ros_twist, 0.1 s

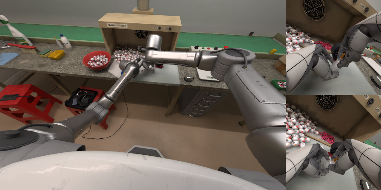R 752 8 836, 1 0 -100, 97 -26 1, 7, tips 16 34 134, 17 65 135, 7 49 67, -11 46 60. L 753 13 799, 7 -85 -52, -100 -9 0, 15, tips 15 -28 134, 17 -69 136, 7 -48 67, -11 -47 60. Camera 129 10 1290, 58 8 -81, 13 -99 0

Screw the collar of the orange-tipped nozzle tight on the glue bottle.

right_twist: {linear: {x: 0.000, y: -0.001, z: 0.000}, angular: {x: 0.00, y: 0.00, z: 0.00}}
right_gripper: {position: 0.000}
right_thumb: {thumb_x: -0.005, thumb_y: -0.076, thumb_z: 0.020}
right_index: {index_x: -0.010, index_y: 0.074, index_z: 0.024}
right_middle: {middle_x: 0.000, middle_y: 0.000, middle_z: 0.000}
right_ring: {ring_x: 0.000, ring_y: 0.000, ring_z: 0.000}
left_twist: {linear: {x: 0.000, y: -0.001, z: 0.000}, angular: {x: 0.00, y: 0.00, z: 0.00}}
left_gripper: {position: 0.000}
left_thumb: {thumb_x: 0.000, thumb_y: 0.000, thumb_z: 0.000}
left_index: {index_x: 0.000, index_y: 0.000, index_z: 0.000}
left_middle: {middle_x: 0.000, middle_y: 0.000, middle_z: 0.000}
left_ring: {ring_x: 0.000, ring_y: 0.000, ring_z: 0.000}
